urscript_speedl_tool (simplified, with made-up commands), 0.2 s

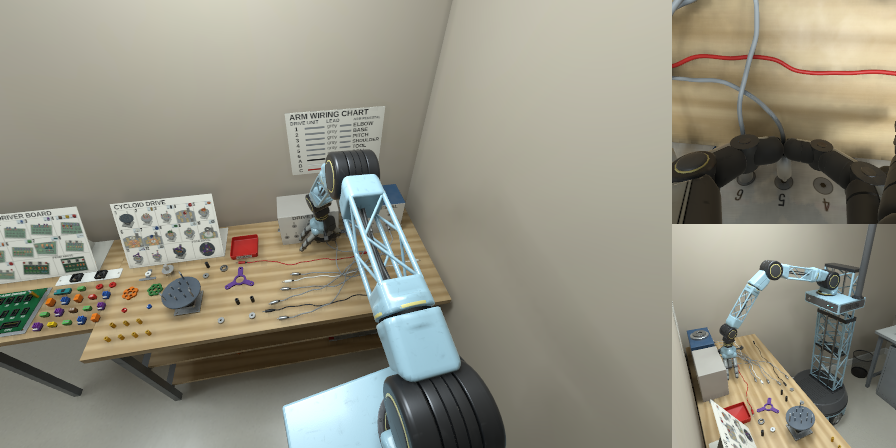R -48 1023 896, 8 99 10, -99 10 -14, 0, tips 0 -13 158, 30 118 163, 0 9 160, -30 117 163. Base. Camera 1075, 0 71 70, 100 0 0

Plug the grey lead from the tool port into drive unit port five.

speedl(in_tool([-0.015, -0.004, 0.001, 0.00, 0.00, 0.00]), a=5)
rq_move(255)
set_thumb([0.000, 0.000, 0.000])
set_index([0.000, 0.000, 0.000])
set_middle([0.000, 0.000, 0.000])
set_ring([0.000, 0.000, 0.000])
set_base([0.000, 0.000, 0.00])
